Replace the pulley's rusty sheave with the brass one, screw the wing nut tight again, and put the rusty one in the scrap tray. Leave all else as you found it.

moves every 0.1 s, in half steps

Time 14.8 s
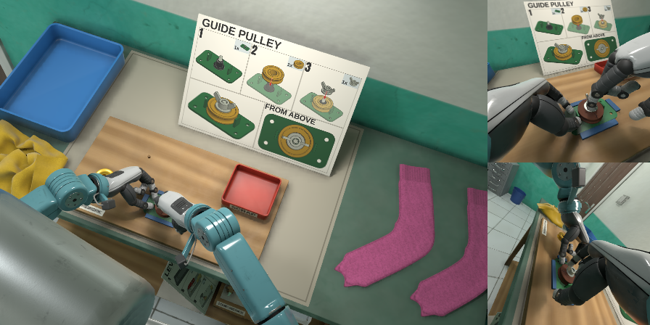C560 R476776372486598516435479573034t515516624i515586626m507543574e537742288 L463781386554581479464501407004t518467624i516440624m507456572e372743326

R526504503i501490500
R524504513i501489499
R524502522i500490499
R518502527i499493499
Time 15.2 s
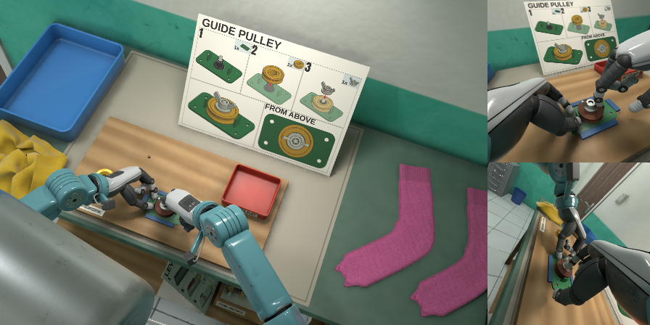C560 R480776374486598516434479573029t515516624i518576625m507543574e540740288 L463781386554581479464501407004t518467623i516440624m507456572e373743326

R511500532
R505500533i498499500
R494500529i498503501
R486502522i498505501
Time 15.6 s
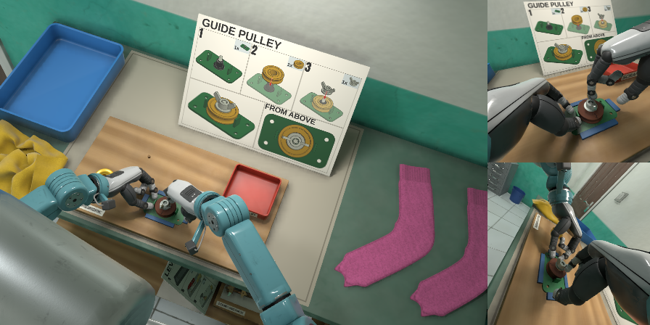C560 R480776379486598516435479573026t515516624i516570625m507543574e538739293 L463781386554581479464501407004t518467623i516440624m507456572e373743326

R480502514i498508501
R476500505i498509501
R476500492i498510501
R476500483i499509500
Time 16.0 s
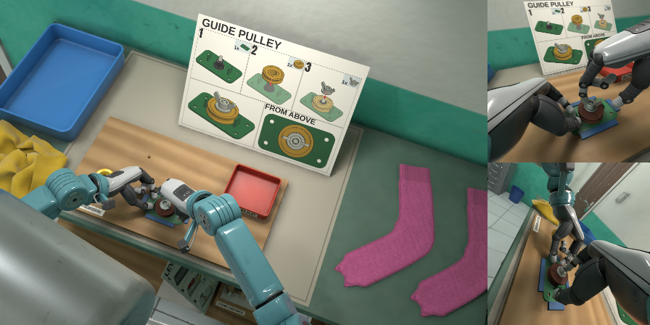C560 R476776379487598516435479573029t515516624i513578626m507543574e536740294 L463781386554581479464501407004t518467624i516440624m507456572e372743326

R480500476
R485500474i501504500
R495502471
R502502472i503498500
